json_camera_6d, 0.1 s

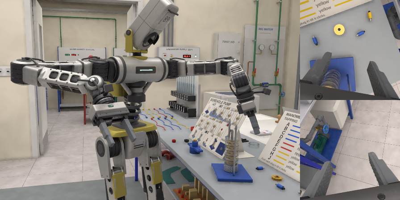R -82 115 779, 46 76 -46, -77 8 -63, 65. L 431 117 1077, 32 95 0, -35 12 -93, 65. Base. Camera 476, 1 -99 -13
{"right": {"position": [-0.082, 0.115, 0.779], "rotation": [0.443, -0.640, -0.628, -0.771, 0.084, -0.631], "gripper": 0.065}, "left": {"position": [0.431, 0.117, 1.077], "rotation": [0.879, -0.296, -0.373, -0.352, 0.122, -0.928], "gripper": 0.065}, "base": [0.000, 0.000, 0.000]}

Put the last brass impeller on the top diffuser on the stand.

{"right": {"position": [-0.082, 0.116, 0.779], "rotation": [0.444, -0.639, -0.628, -0.771, 0.084, -0.631], "gripper": 0.065}, "left": {"position": [0.464, 0.154, 1.078], "rotation": [0.826, -0.344, -0.446, -0.433, 0.121, -0.893], "gripper": 0.065}, "base": [0.000, 0.000, 0.000]}
